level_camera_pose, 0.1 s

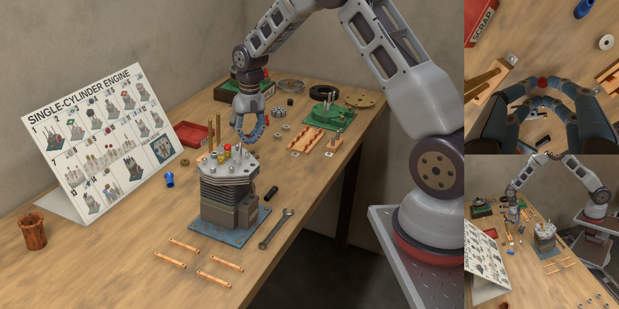R 49 696 1253, 0 100 0, 96 0 26, 13, tips 19 -13 147, 18 17 146, -18 7 146, -18 -6 146. Base. Camera 761, 0 52 86, 100 0 0
R512674563500600500596500526013t500500500i500500500m500500500r500500500 B500500500

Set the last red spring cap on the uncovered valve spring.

R510662554500600500596500526000t500504499i500495499m500496499r500505498
